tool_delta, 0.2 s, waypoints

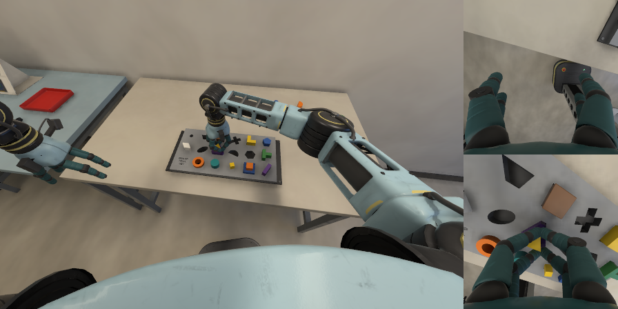R -49 509 378, 1 100 -4, 92 0 38, 0, tips 19 -5 129, 19 5 129, -19 5 130, -19 -6 130. L -435 396 201, 0 100 0, 99 0 13, 112, tips 19 66 131, 19 -66 131, -19 -66 131, -19 66 131. Base. Camera 560, 0 83 55, 100 0 0

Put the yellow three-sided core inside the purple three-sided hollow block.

R501499506500500500500t499506498i500489494m500487493r500513493 L500500500500500500500 B500500500
